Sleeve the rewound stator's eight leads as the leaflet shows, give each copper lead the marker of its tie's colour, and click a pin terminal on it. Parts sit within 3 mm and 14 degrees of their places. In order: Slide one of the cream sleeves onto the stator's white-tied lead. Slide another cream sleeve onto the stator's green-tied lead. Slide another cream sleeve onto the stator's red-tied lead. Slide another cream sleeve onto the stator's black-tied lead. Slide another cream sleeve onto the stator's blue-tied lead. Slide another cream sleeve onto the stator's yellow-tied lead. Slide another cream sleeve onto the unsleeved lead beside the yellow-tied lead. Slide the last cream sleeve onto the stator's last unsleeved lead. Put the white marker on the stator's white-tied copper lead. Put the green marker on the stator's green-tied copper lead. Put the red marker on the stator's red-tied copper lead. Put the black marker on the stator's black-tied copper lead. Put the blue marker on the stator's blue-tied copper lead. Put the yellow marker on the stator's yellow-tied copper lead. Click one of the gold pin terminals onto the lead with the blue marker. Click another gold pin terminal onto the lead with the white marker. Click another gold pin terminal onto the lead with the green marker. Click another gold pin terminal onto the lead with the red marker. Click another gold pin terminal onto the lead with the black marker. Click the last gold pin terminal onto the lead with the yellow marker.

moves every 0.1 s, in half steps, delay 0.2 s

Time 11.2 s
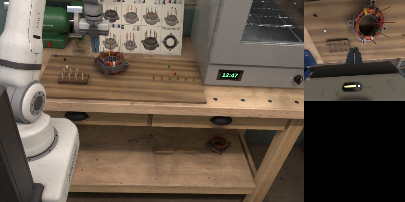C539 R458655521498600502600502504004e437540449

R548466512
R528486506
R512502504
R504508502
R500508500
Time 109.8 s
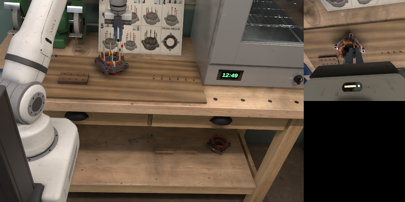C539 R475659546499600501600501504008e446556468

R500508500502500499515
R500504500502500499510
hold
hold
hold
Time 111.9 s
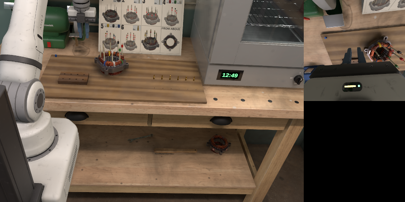C539 R434661551499600502600501504018e429554470

R402556513
R403558512
R414558510
R432554508
R458542505
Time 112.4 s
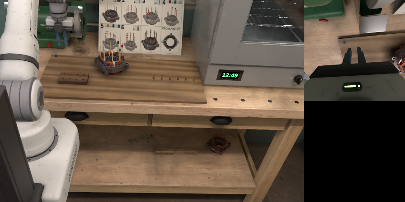C539 R407677555499600502600501504018e414564479

R482530502
R496518500
R499510498
hold
hold
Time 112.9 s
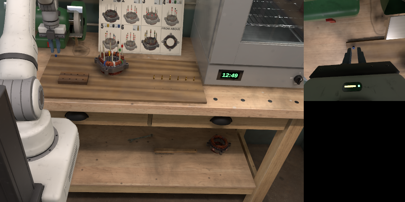C539 R401684556499600502600501504018e411568482

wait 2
R500502500
R498508501
R497516499
R497522499
R499522498500500500482
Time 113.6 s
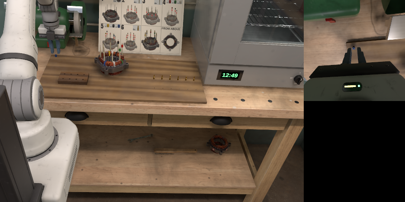C539 R401685556499600502600501504018e411569483

R500514500
hold
hold
hold
hold
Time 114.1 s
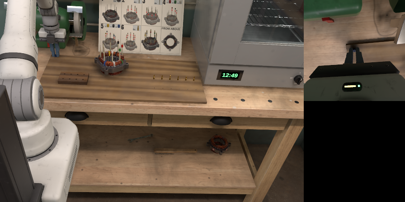C539 R401689556499600502600501504008e410571484

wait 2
R500496500
R503486498
R510472494
R533454484
R555442475
R576436466
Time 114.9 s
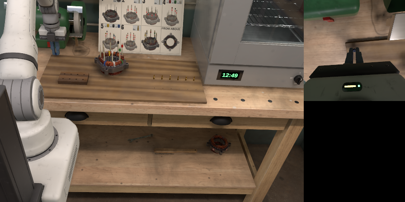C539 R403684555499600502600501504008e412567482

R586438460
R591440456
R593444455
R593446455
R594448457
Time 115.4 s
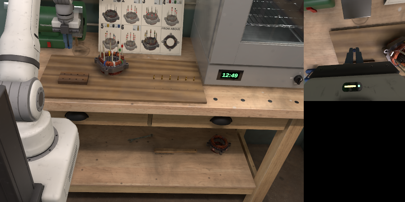C539 R422670546499600503600501504008e421556472

R594448457
R595450456
R594452454
R591456456
R580464461
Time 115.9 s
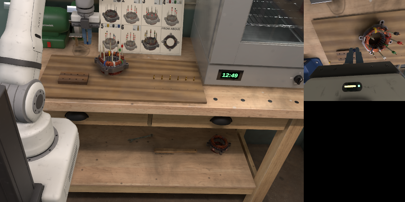C539 R446657534499600502600501504008e431546459

R563476472
R539492483
R519504493
R505508497
R500506500
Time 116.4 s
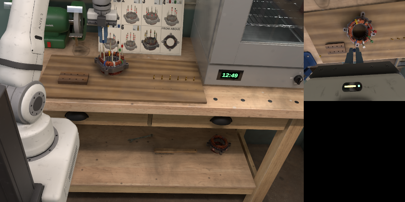C539 R462651526499600502600501504008e438542451

hold
hold
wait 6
R499506498
R499510498
R499512498
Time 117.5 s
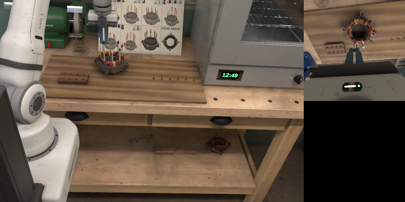C539 R462652526499600502600501504008e438542452

R500510500
R500512500
R500512500
R500510500
R500508500
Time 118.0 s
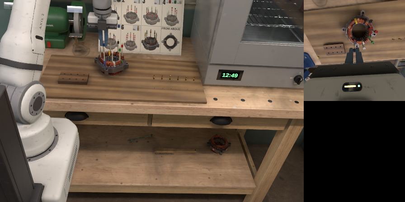C539 R462655526499600502600501504008e438543453

R500508500
R500510500
R500510500
R500510500
R500512500
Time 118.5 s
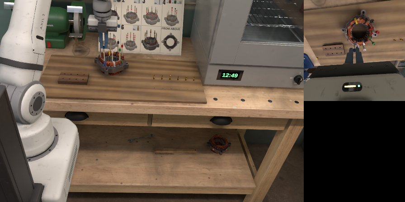C539 R462658526499600502600501504008e439544454

R499512498
R499510498
R500508500500500500515
R500506500498500501511
hold
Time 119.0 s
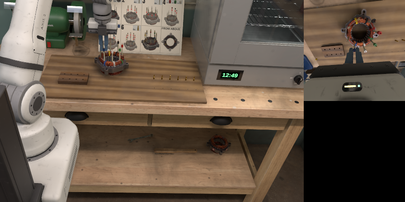C539 R462660526499600502600501504008e439544455

hold
hold
hold
hold
R500490500
R500478500
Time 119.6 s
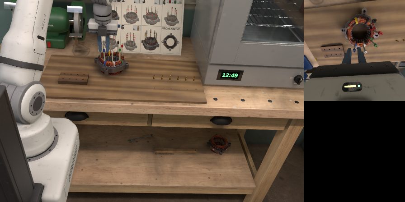C539 R462661526499600501600501504019e439545456

R496458498
R488440493
R466440484
R438456470
R415482459500500500500
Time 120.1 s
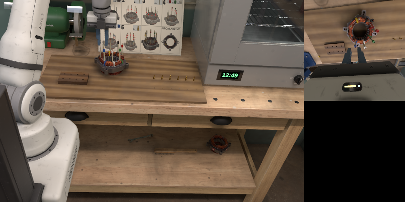C539 R460652526499600502600501504019e438542452

R403506455
R399524453
R402536454
R404544454
R408548456
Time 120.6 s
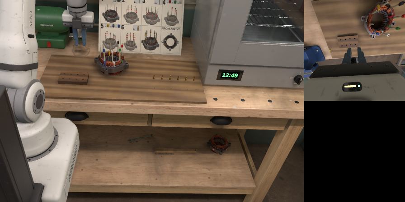C539 R438651515499600502600501504019e428536442

R409554458
R410558460
R413564460
R419568462
R431572466
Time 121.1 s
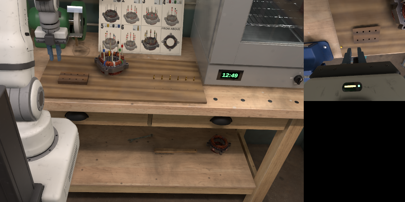C539 R414665505499600502600501504019e420536442

R443572474
R463562483
R483546492
R495528496
R499514498
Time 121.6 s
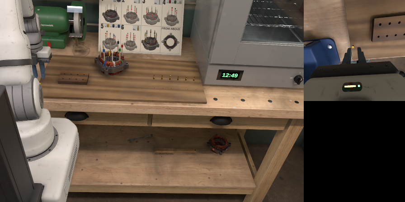C539 R400682498499600502600501504019e411541452

hold
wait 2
R500502500
R497508499
R495516496
R496522498
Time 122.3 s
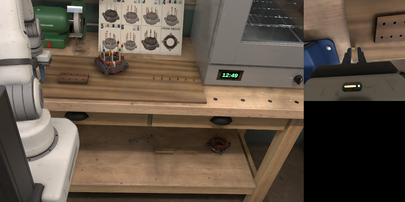C539 R399685498499600502600501504019e410543455

R499522498500500500482
R500514500
hold
hold
hold
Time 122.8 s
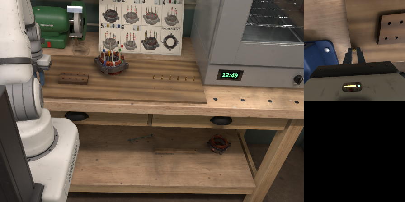C539 R399689498499600502600501504011e408546458

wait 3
R501496502
R504486502
R513472509
R532456525
R553446542
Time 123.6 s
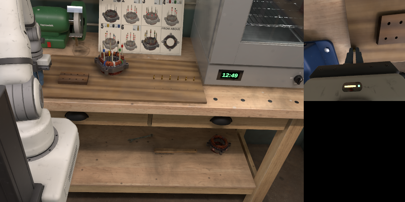C539 R399688498499600502600501504008e409544456

R572444554
R581446560
R585448562
R586450564
R587452566
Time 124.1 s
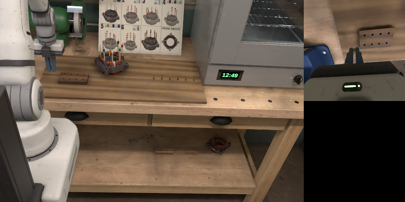C539 R413676508498600502600502504008e418541453

R587454566
R587456566
R587458566
R587460566
R588460567
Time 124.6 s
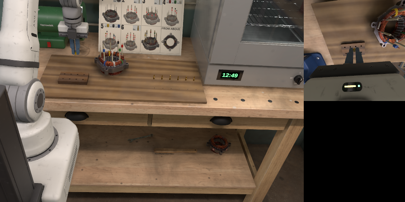C539 R435663525498600502600502504008e428543455

R588460567
R586464564
R574470557
R560480545
R536492527
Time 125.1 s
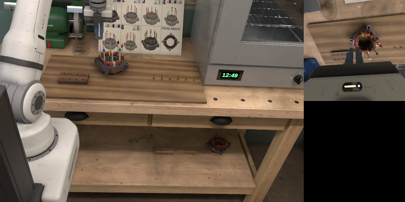C539 R457653541498600501600502504008e437549462

R517504513
R505506504
R501506502
hold
hold
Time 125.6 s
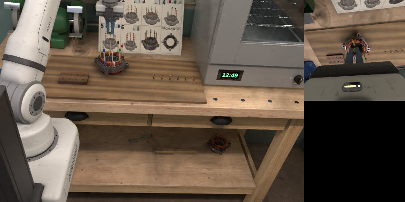C539 R466652548499600502600501504008e442553467

hold
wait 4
R499502498
R501504497
R501506497
R501508497
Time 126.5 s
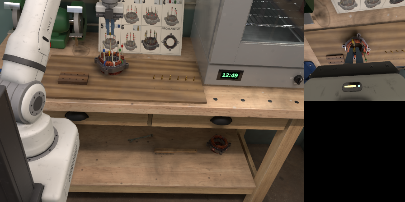C539 R466652548499600502600501504008e442554467

R499510498
R500508500
R500508500
R500508500
R500508500
